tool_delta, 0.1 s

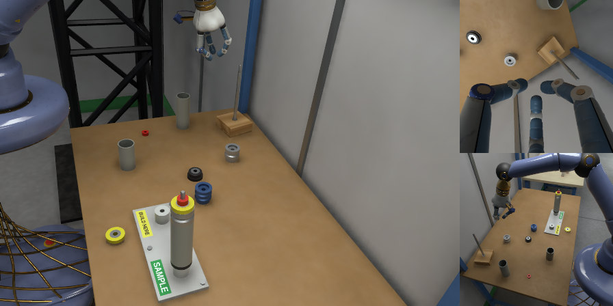R -8 445 1141, 21 96 18, 62 -28 74, 20, tips 0 -23 145, 13 8 144, -13 8 144. Base. Camera 791, 5 58 81, 100 -9 0

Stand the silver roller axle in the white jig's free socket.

R508550527495496515494t500503500i501500500m499500500 B500500500
